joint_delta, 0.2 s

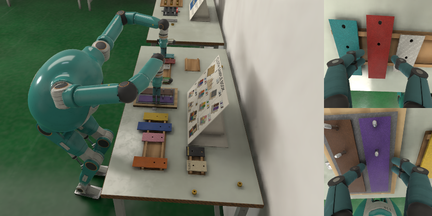R joints 132 36 -80 88 105 -90 163, 484 42 887, -2 -1 -100, 13 -99 0, 61, tips 0 -39 145, 12 39 147, -12 40 147. L joints 105 113 -72 104 -73 89 -66, 435 482 890, 0 0 -100, 12 -99 0, 60, tips 0 39 146, 12 -38 147, -12 -38 147. Torso joints 332. Base. Camera 733 -1142 1813, -14 76 -64, 98 19 1

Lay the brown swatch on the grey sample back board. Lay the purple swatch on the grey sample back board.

R500500500500500500500502t500498500i500501500m500500500 L500500500500500500500499t500500500i500500500m500500500
